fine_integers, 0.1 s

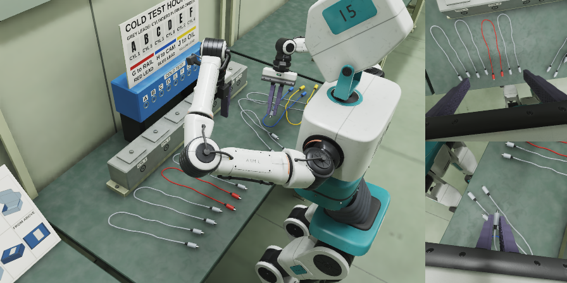R 362 -185 122, -11 41 -91, 97 25 0, 14. L 389 208 314, 0 0 -100, 0 -100 0, 128. Base. Camera -123 986 1103, 40 -61 -68, -83 -56 1
36200,-18495,12179,-16987,-21890,-3736,1370,38855,20774,31351,31416,18,3,12800,0,0,0

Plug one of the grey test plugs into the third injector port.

37226,-16151,12422,-18671,-20656,-4230,0,38851,20777,31353,31412,18,5,12800,-3,-1,0
